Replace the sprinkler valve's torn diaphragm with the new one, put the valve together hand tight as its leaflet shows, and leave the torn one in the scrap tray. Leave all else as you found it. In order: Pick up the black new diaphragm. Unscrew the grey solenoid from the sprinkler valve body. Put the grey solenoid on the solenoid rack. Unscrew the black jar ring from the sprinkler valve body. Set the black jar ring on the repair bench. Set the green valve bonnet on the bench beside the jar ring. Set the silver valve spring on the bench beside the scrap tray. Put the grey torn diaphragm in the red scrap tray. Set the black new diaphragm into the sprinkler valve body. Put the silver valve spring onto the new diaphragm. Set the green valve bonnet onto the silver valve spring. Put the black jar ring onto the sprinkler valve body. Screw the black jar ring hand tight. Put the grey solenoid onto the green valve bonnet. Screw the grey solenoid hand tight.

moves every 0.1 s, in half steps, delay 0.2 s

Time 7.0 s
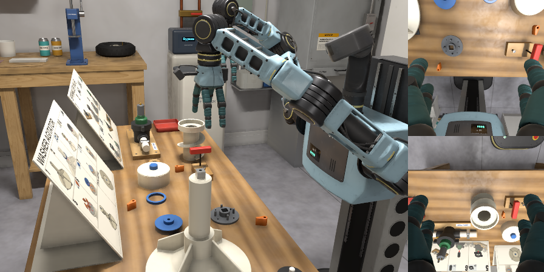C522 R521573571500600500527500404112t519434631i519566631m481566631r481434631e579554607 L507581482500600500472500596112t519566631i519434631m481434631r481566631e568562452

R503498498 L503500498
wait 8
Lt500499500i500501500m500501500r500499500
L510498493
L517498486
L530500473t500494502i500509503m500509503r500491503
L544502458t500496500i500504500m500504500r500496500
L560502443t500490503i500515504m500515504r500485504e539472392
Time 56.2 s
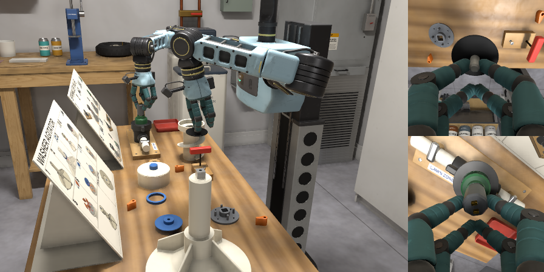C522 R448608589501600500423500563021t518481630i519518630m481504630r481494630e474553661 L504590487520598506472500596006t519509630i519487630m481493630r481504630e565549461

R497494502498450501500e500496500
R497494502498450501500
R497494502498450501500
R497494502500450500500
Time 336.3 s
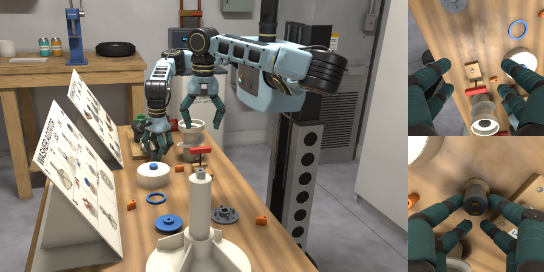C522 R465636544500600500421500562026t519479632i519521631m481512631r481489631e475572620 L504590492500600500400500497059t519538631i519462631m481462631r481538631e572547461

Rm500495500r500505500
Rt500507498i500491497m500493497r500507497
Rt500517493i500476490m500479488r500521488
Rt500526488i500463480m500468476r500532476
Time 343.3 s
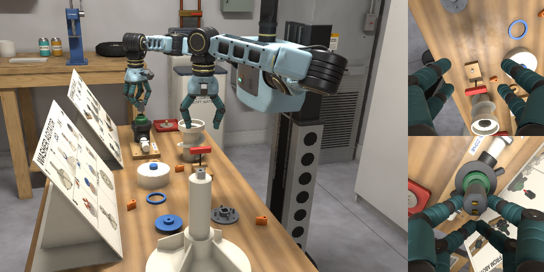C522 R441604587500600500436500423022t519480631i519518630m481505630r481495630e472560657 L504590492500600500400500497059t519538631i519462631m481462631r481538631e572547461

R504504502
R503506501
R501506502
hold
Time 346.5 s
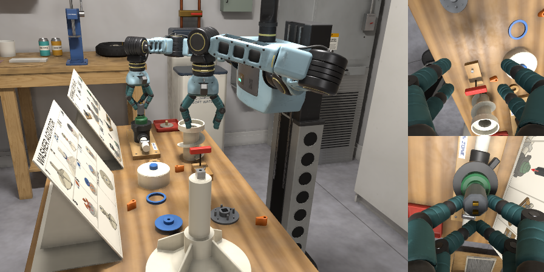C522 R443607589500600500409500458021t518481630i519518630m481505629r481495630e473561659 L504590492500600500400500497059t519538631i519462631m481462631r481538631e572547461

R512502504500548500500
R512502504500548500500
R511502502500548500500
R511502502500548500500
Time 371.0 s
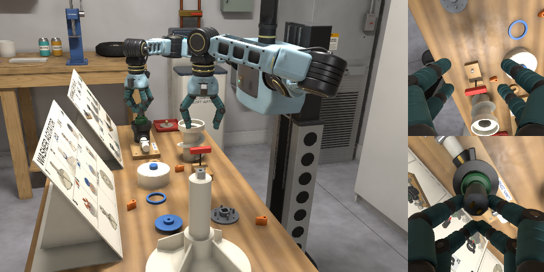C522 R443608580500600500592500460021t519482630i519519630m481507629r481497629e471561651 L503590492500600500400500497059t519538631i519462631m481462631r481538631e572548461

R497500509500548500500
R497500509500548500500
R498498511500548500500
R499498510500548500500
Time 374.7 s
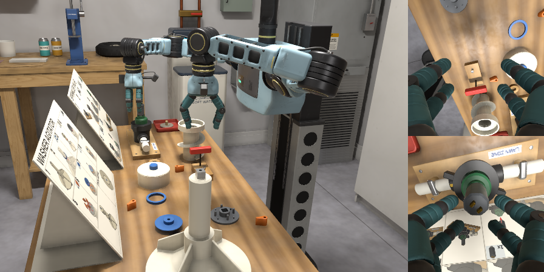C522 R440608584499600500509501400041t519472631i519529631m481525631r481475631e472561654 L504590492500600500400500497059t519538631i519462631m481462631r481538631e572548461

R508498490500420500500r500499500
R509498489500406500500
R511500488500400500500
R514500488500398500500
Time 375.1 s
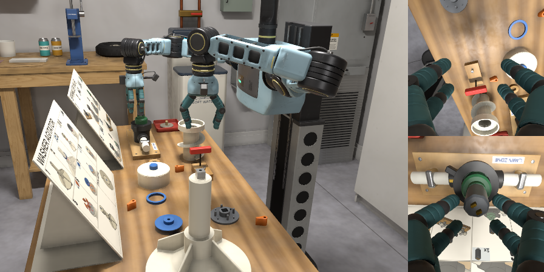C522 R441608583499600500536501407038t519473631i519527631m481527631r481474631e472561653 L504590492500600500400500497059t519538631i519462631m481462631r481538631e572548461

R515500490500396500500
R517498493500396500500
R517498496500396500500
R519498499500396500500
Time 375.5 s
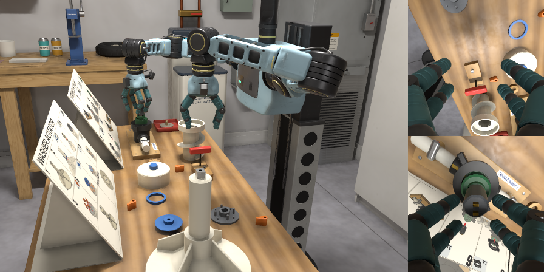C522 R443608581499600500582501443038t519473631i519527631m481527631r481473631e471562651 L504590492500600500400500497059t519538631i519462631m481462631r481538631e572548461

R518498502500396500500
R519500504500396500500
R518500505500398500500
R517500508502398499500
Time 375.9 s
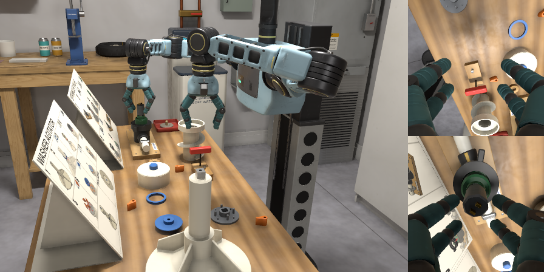C522 R446608580499600500600501508038t519473631i519527631m481527631r481473631e471562652 L504590492500600500400500497059t519538631i519462631m481462631r481538631e572548461

R517498511502396499500
R516498513500396500500
R513500516500396500500
R509500518500398500500
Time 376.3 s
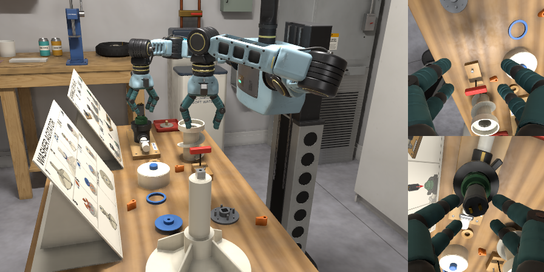C522 R448608581500600500582500558038t519473631i519527631m481527631r481473631e472563653 L504590492500600500400500497059t519538631i519462631m481462631r481538631e572548461

R508500519500398500500
R506500520500396500500
R503500519500396500500
R501498519500396500500
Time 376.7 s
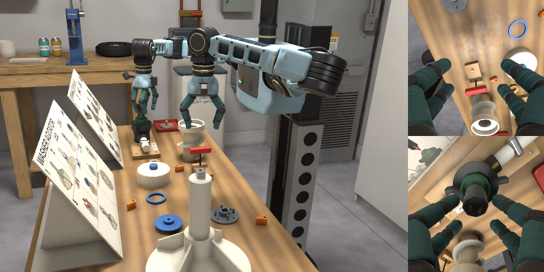C522 R450608584500600500527500596038t519473631i519527631m481527631r481473631e472563657 L504590492500600500400500497059t519538631i519462631m481462631r481538631e572548461

R498498518500396500500e503494512
R495498518500396500500
R494498516500396500500
R491498516502398499500
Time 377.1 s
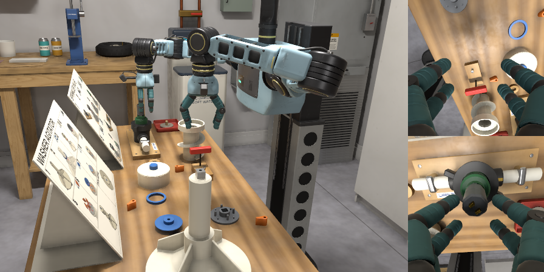C522 R449608587500600500466500594038t519473631i519527631m481527631r481473631e473563659 L504590492500600500400500497059t519538631i519462631m481462631r481538631e572549461

R489500512502398499500
R486500512500396500500
R487500509500396500500
R486498507500396500500
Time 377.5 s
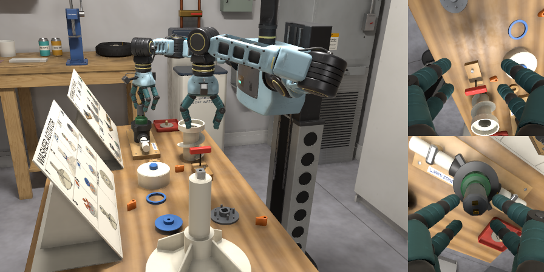C522 R448608589500600500423500564038t519473631i519527631m481527631r481473631e473563660 L504590492500600500400500497059t519538631i519462631m481462631r481538631e572549461

R485498503500396500500
R484496501500396500500
R484498498500396500500
R486498497500398500500
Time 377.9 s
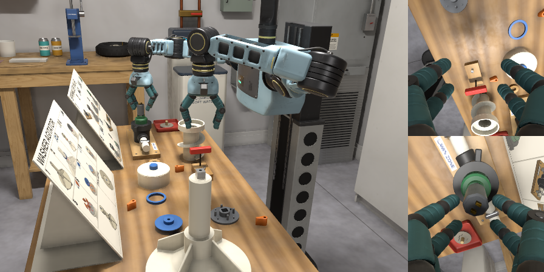C522 R445608589500600500400500500038t519473631i519527631m481527631r481473631e473564660 L504590492500600500400500497059t519538631i519462631m481462631r481538631e572549461

R487500494500398500500
R488500493500408500500
R491500494498426501500
R495500496498452501500
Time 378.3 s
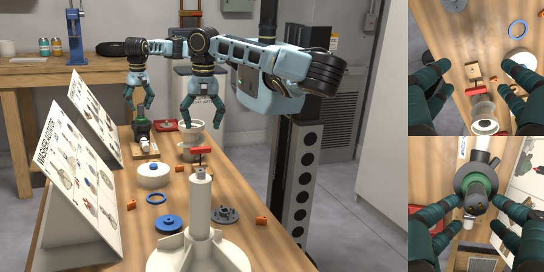C522 R442608588500600500417500444038t519473631i519527631m481527631r481473631e473564658 L504590492500600500400500497059t519538631i519462631m481462631r481538631e572549461

hold
R500500500500490500500
hold
hold
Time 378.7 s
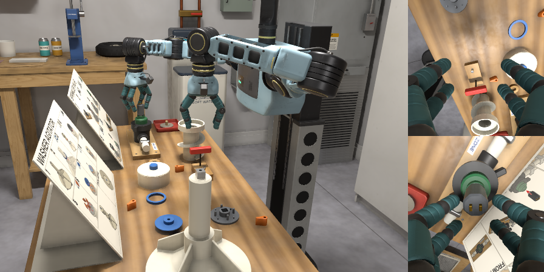C522 R441608587500600500436500423038t519473631i519527631m481527631r481473631e472564657 L504590492500600500400500497059t519538631i519462631m481462631r481538631e572549461

hold
Rt500506500i500495500m500495500r500505500
R502498503
Rt500506500i500495500m500495500r500505500
Rt500506500i500495500m500495500r500505500
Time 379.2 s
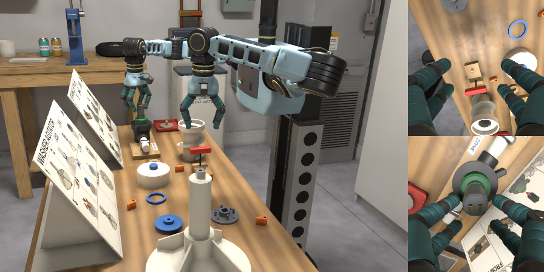C522 R441608587500600500437500422033t519476631i519525631m481525631r481475631e472564657 L504590492500600500400500497059t519538631i519462631m481462631r481538631e572549461

Rt500506500i500495500m500495500r500505500
Rt500500499i500495500m500495500r500505500
Ri500500499m500495500r500505500
Ri500500499m500495500r500505500
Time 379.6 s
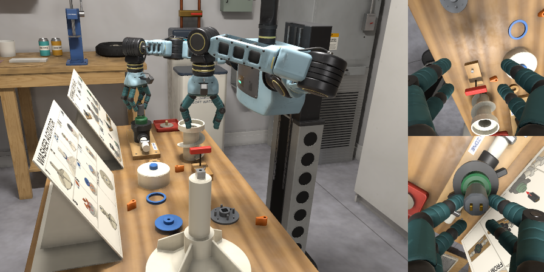C522 R441608588500600500437500422024t519480632i519521632m481519631r481481631e472564657 L504590492500600500400500497059t519538631i519462631m481462631r481538631e572549461

Rm500495500r500505500
Rm500495500r500505500
Rt499500500m500495500r500505500
Rm500495500r500505500
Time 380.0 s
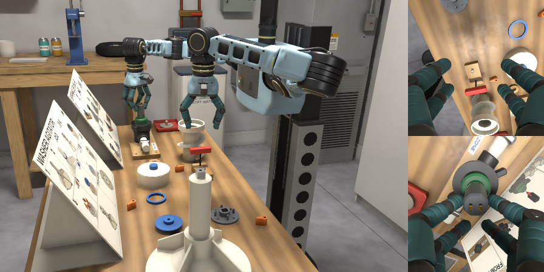C522 R441608588500600500437500423026t519479631i519521631m481514631r481486631e472564657 L504590492500600500400500497059t519538631i519462631m481462631r481538631e572549461

Rm500495500r500505500
Rm500495500r500505500
Rt501501500i500498500m500498499r500502499
Rt501512496i500482494m500483491r500516491
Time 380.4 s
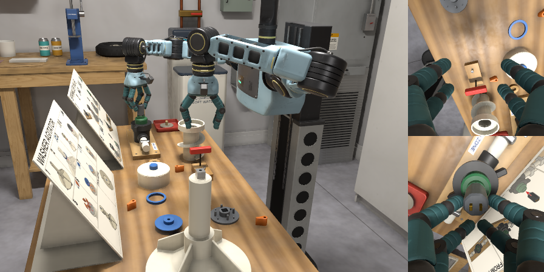C522 R441608588500600500437500423026t518479631i519522631m481508631r481492631e472564657 L504590492500600500400500497059t519538631i519462631m481462631r481538631e572549461

Rt500522491i500468485m500470480r500529481
R504498502500512500500t500519492i500471486m500473482r500526483
R507498503500526500500
R508498504500540500500t500519492i500471486m500473482r500526483e502492506
R509498506500546500500t500520492i500470485m500472481r500527482
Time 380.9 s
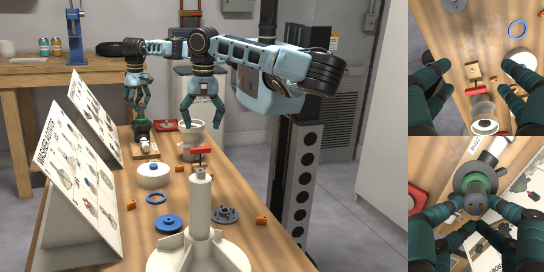C522 R441608588500600500432500426021t518481630i519519630m481505630r481495630e472564657 L503590492500600500400500497059t519538631i519462631m481462631r481538631e572549461

R509498506500548500500t500522490i500466481m500469477r500531478
R511498505500548500500t500523489i500465480m500468476r500532477
R509498503500546500500r500532476
R509498503500546500500t501524489i500463478m500466474r500533475
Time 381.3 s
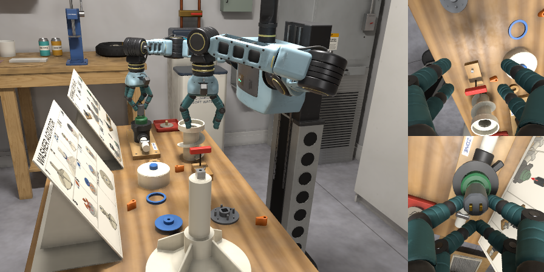C522 R442608589500600500415500447021t518482630i519519630m481505630r481495630e473563659 L504590492500600500400500497059t519538631i519462631m481462631r481538631e572548461

R509498503500548500500t501524488m500466473r500533474
R509498503500548500500
R511498502500548500500
R511498502500546500500i500463477
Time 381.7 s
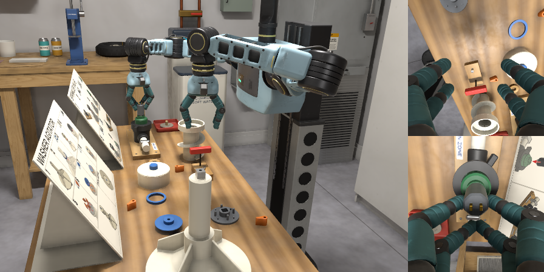C522 R443608589500600501405500469020t519482630i519519630m481505630r481495630e473563659 L504590493500600500400500497059t519538631i519462631m481462631r481538631e572548461

R510498501500548500500
R510498501498548501500
R509498499498548501500
R509498499498546501500
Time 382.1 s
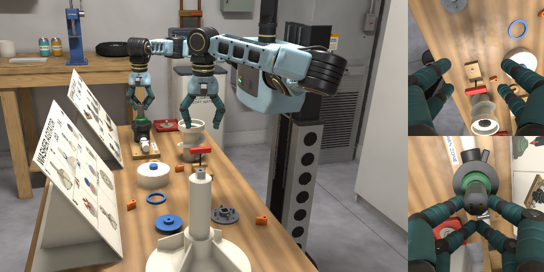C522 R445608590500600501400500497020t519482630i519519630m481505630r481495630e473563660 L503590493500600500400500497059t519538631i519462631m481462631r481538631e572548461

R509496499499546498500
R509496499499548498500
R508496497500548500500
R508496497500548500500
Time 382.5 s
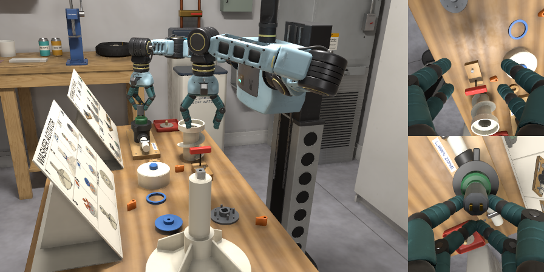C522 R446608590500600500404500528020t519482630i519518630m481505630r481495630e473564661 L504590493500600500400500497059t519538631i519462631m481462631r481538631e572548461

R508496497500546500500
R507498496498546501500
R507498496498548501500
R506496494498548501500
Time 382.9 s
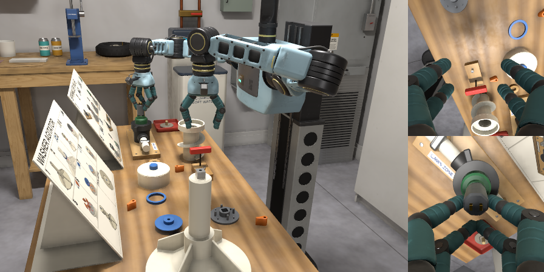C522 R447608589500600501415500553020t519482630i519518630m481505630r481495630e473564660 L504590492500600500400500497059t519538631i519462631m481462631r481538631e572548461

R506496494500548500500
R506496494500548500500
R504496495500548500500
R504496495498548501500
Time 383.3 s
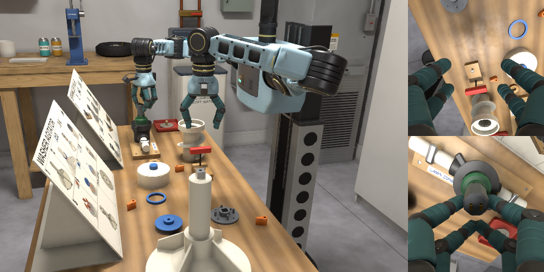C522 R449608588500600501433500574020t519482630i519518630m481505630r481495630e473564660 L504590493500600500400500497059t519538631i519462631m481462631r481538631e572548461

R504498495498546501500
R503498493498546501500e499494496
R503498493498548501500
R501498494500548500500
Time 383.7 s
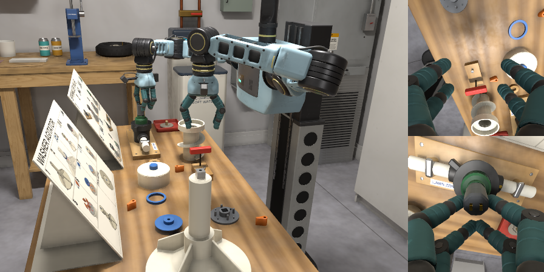C522 R449608587500600500456500590020t519482630i519518630m481505630r481495630e473564659 L504590492500600500400500497059t519538631i519462631m481462631r481538631e572548461

R501498494500548500500
R501498494500546500500
R500498493499548503500
R500498493499548503500
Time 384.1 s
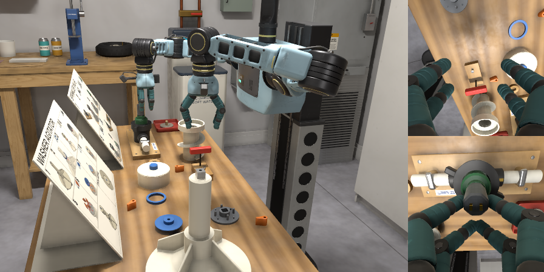C522 R450608586501600500483500598020t519482630i519518630m481505630r481495630e473563658 L504590492500600500400500497059t519538631i519462631m481462631r481538631e572548461

R498498494498548501500
R498498494500548500500
R498498494500548500500
R497498495500546500500
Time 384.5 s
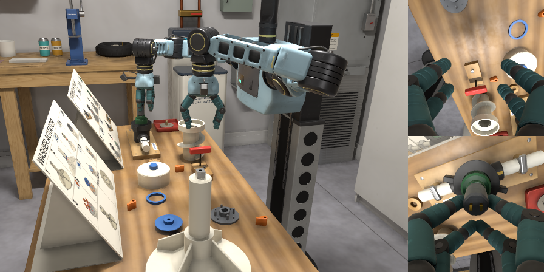C522 R450608585500600500507500600020t519482630i519519630m481505630r481495630e472563657 L504590492500600500400500497059t519538631i519462631m481462631r481538631e572548461

R496498498498536501500
R497498499t500524489i501462477
hold
hold
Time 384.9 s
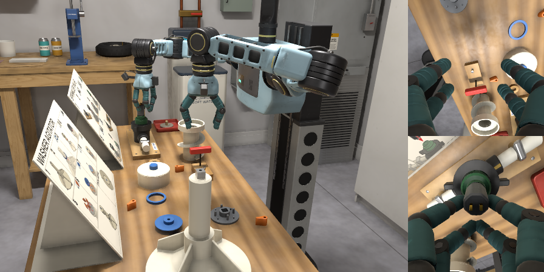C522 R450608583500600500531500595020t519482630i519519630m481505630r481495630e472563656 L504590492500600500400500497059t519538631i519462631m481462631r481538631e572548461

hold
R497498499501516502500
R496498498501532502500i501462476
R495498496500544500500i501462476
R493498497500546500500i501462476
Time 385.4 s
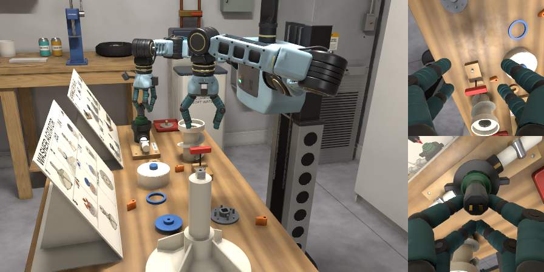C522 R450608583500600500535500594020t519482630i519519630m481505630r481495630e472563656 L504590492500600500400500497059t519538631i519462631m481462631r481538631e572548461

R493498497500548500500i501462476
R493500497501548502500i501462476
R492498498499548503500i501462476
R492498498498548501500i501462476
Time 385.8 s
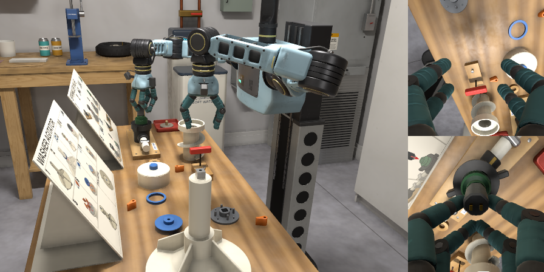C522 R449608582501600500561500579020t519482630i519519630m481505630r481495630e472563654 L504590492500600500400500497059t519538631i519462631m481462631r481538631e572548461

R493498500498548501500i501462476
R493498500500548500500i501462476e499492491
R493498500501548502500i501462476
R493498500501548502500i501462476
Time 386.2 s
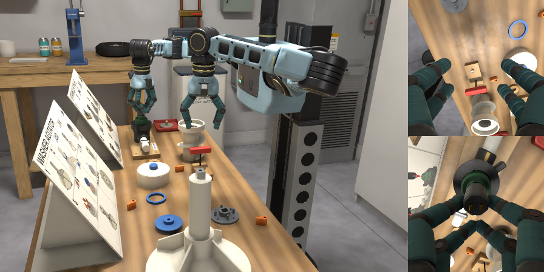C522 R448608581500600500581500559020t519482630i519518630m481505630r481495630e472563653 L504590492500600500400500497059t519538631i519462631m481462631r481538631e572548461

R493498500500548500500i501462476
R492498503500548500500i501462476
R492498503500548500500i501462476
R492498503501548502500i501462476
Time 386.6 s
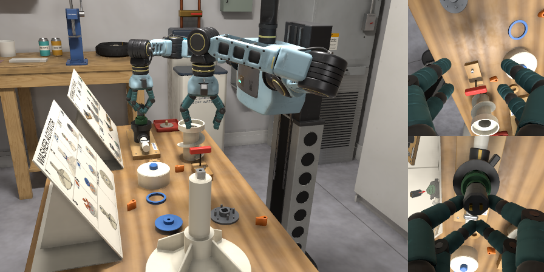C522 R447608580500600500594500534020t519482630i519518630m481505630r481495630e471562652 L504590492500600500400500497059t519538631i519462631m481462631r481538631e572548461

R493498504501548502500t500523489i501462476
R493498504500548500500i501462476
R493498504500550500500i502462476
R494498506500550500500i502462476
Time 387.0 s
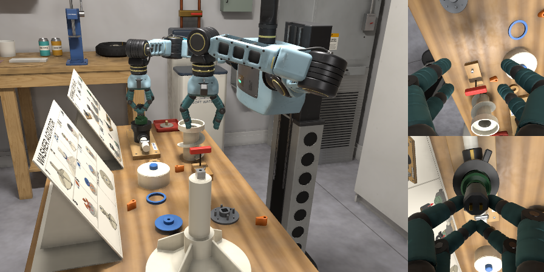C522 R446608580500600500600500510020t519482630i519518630m481505630r481495630e471562651 L504590492500600500400500497059t519538631i519462631m481462631r481538631e572548461

R494498506500548500500i502462476
R496498508500548500500i502462476
R494498509500548500500i502462476
R494498509501548502500i502462476
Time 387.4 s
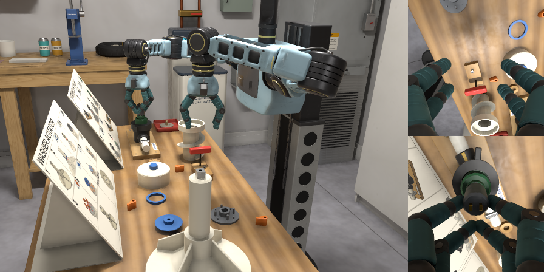C522 R444608580500600500598500478020t518482630i519518630m481505630r481495630e471562651 L503590492500600500400500497059t519538631i519462631m481462631r481538631e572548461

R494498509501548502500i502462476
R495498511500548500500i502462476
R497498509500548500500i502462476
R497498509500550500500i501462476
